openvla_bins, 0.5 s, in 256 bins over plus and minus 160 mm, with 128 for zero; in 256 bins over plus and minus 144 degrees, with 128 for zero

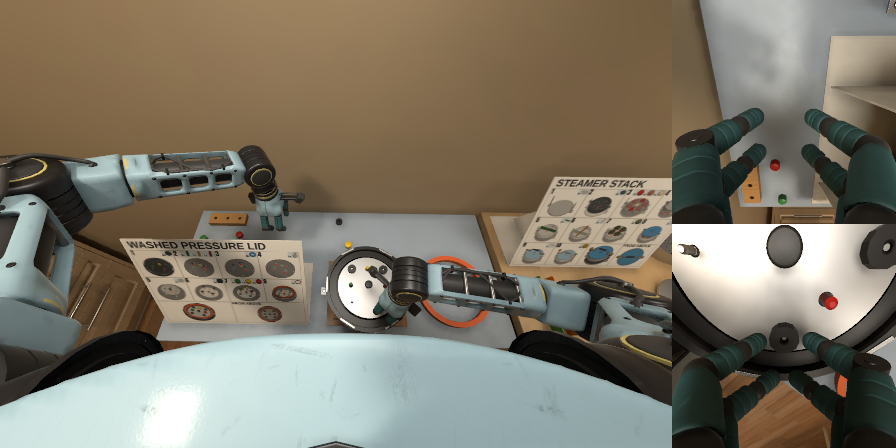R 151 224 606, 6 55 84, 73 -60 34, 30, tips 18 -22 131, 19 24 131, -19 12 128, -19 -11 128. L -171 -12 667, 0 49 87, -3 87 -49, 34, tips 18 25 131, 19 -25 131, -19 -25 131, -19 25 131. Base. Head 0 60. Camera 730, 0 -49 -87

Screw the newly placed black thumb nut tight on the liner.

130 117 136 128 103 85 47 128 134 128 128 122 128 128 127 129 128 130 129 128 128 128 128 128 128 77 128 128 128 128 128 128 128 128 128 128 128 128 128 128 128 128 128
